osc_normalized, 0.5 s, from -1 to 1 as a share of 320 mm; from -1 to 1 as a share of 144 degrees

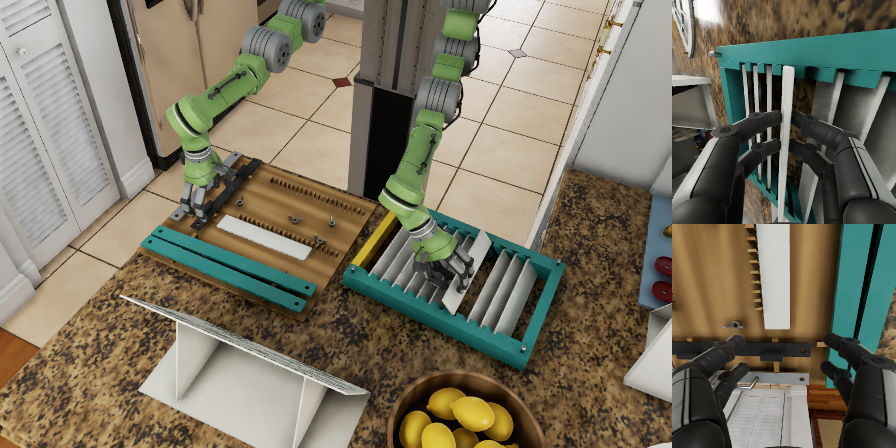R 626 -202 96, -7 0 -100, 100 1 -7, 89, tips 18 -52 147, 18 53 146, -18 52 146, -18 -52 147. L 566 409 63, 1 64 -77, -3 -77 -64, 4, tips 19 11 145, 18 -9 144, -18 -10 144, -18 10 144. Base. Camera 1399 476 1053, -63 -28 -72, -44 90 3

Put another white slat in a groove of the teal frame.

[0.000, 0.000, 0.000, 0.000, 0.000, 0.000, -0.40, 0.000, 0.000, 0.000, 0.000, 0.000, 0.000, 0.000, 0.000, 0.000, 0.000, 0.000, 0.000, 0.000, 0.000, -0.001, 0.000, 0.000, 0.000, 0.91, 0.000, 0.004, 0.002, 0.000, -0.005, 0.002, 0.000, -0.005, 0.002, 0.000, 0.006, 0.002, 0.000, 0.000, 0.000]
